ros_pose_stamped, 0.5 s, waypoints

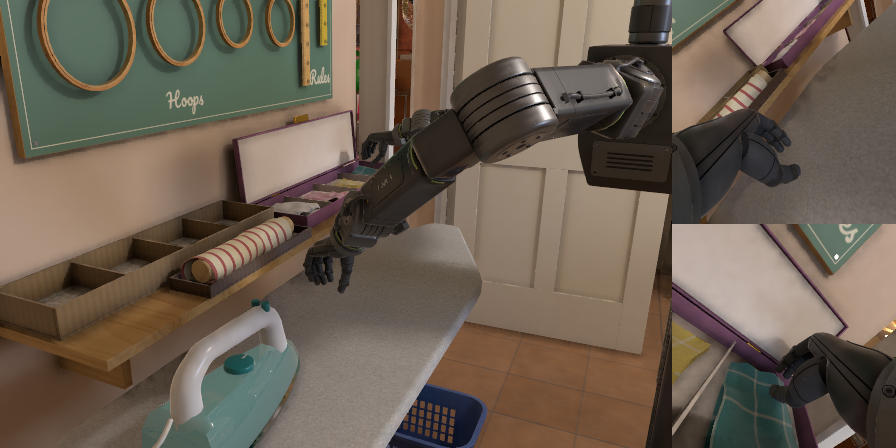R 756 -354 1026, 46 -5 -89, 88 -9 46, 17, tips 13 25 104, 18 54 105, 3 55 105, -11 54 102, -23 56 92. L 477 339 952, 10 -12 -99, -91 39 -14, 26, tips 12 -20 104, 18 -59 105, 3 -59 105, -11 -59 102, -24 -60 92. Base. Camera -2 1170 1366, 47 -83 -30, -87 -50 0
right_pose: {position: {x: 0.7564, y: -0.3537, z: 1.0264}, orientation: {x: 0.722, y: 0.650, z: 0.158, w: 0.178}}
right_gripper: {position: 0.0171}
right_thumb: {thumb_x: 0.0126, thumb_y: 0.0248, thumb_z: 0.1042}
right_index: {index_x: 0.0175, index_y: 0.0544, index_z: 0.1054}
right_middle: {middle_x: 0.0033, middle_y: 0.0547, middle_z: 0.1048}
right_ring: {ring_x: -0.0106, ring_y: 0.0544, ring_z: 0.1021}
right_little: {little_x: -0.0231, little_y: 0.0558, little_z: 0.0920}
left_pose: {position: {x: 0.4774, y: 0.3393, z: 0.9524}, orientation: {x: -0.545, y: 0.835, z: -0.077, w: 0.010}}
left_gripper: {position: 0.0261}
left_thumb: {thumb_x: 0.0124, thumb_y: -0.0201, thumb_z: 0.1043}
left_index: {index_x: 0.0176, index_y: -0.0587, index_z: 0.1054}
left_middle: {middle_x: 0.0033, middle_y: -0.0589, middle_z: 0.1055}
left_ring: {ring_x: -0.0109, ring_y: -0.0593, ring_z: 0.1022}
left_little: {little_x: -0.0235, little_y: -0.0602, little_z: 0.0920}
base: {forward: 0.0000, left: 0.0000, turn_left: 0.000}

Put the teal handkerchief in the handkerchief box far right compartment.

right_pose: {position: {x: 0.7715, y: -0.3529, z: 1.0270}, orientation: {x: 0.742, y: 0.619, z: 0.165, w: 0.198}}
right_gripper: {position: 0.0088}
right_thumb: {thumb_x: 0.0133, thumb_y: 0.0327, thumb_z: 0.1027}
right_index: {index_x: 0.0175, index_y: 0.0496, index_z: 0.1044}
right_middle: {middle_x: 0.0033, middle_y: 0.0529, middle_z: 0.1043}
right_ring: {ring_x: -0.0106, ring_y: 0.0523, ring_z: 0.1020}
right_little: {little_x: -0.0231, little_y: 0.0538, little_z: 0.0920}
left_pose: {position: {x: 0.4775, y: 0.3392, z: 0.9524}, orientation: {x: -0.545, y: 0.835, z: -0.077, w: 0.010}}
left_gripper: {position: 0.0260}
left_thumb: {thumb_x: 0.0125, thumb_y: -0.0199, thumb_z: 0.1044}
left_middle: {middle_x: 0.0034, middle_y: -0.0586, middle_z: 0.1054}
left_little: {little_x: -0.0235, little_y: -0.0598, little_z: 0.0920}
base: {forward: 0.0001, left: -0.0001, turn_left: 0.000}
